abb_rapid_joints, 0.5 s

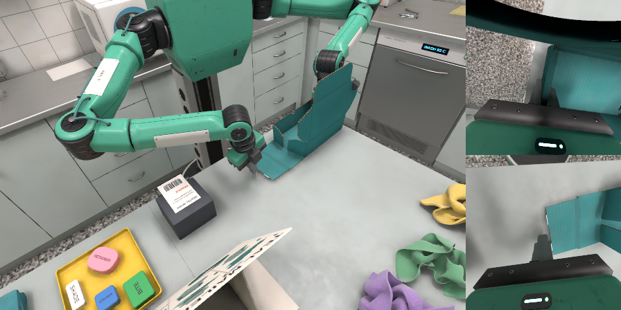R joints 72 44 -85 109 -97 76 -124, 531 -143 32, -3 23 -97, -12 97 23, 0. L joints 76 55 -94 123 -110 79 -102, 477 229 22, 9 -1 -100, 13 -99 2, 9. Torso joints 652. Camera 997 -460 625, -64 35 -68, 55 83 -10
T_ROB_R: MoveAbsJ [71.8,44.1,-84.7,108.7,-97.4,76.2,-124.1], vmax, fine, tool0;
T_ROB_R: g_MoveTo 0.0;
T_ROB_L: MoveAbsJ [75.7,55.1,-93.8,123.1,-110.4,79.4,-102.1], vmax, fine, tool0;
T_ROB_L: g_MoveTo 9.0;
Set_torso [651.9];

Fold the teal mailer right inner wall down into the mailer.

T_ROB_R: MoveAbsJ [70.8,43.5,-85.5,108.3,-99.1,75.2,-124.3], vmax, fine, tool0;
T_ROB_L: MoveAbsJ [74.8,56.9,-93.0,123.2,-109.3,76.2,-104.0], vmax, fine, tool0;
T_ROB_L: g_MoveTo 4.1;
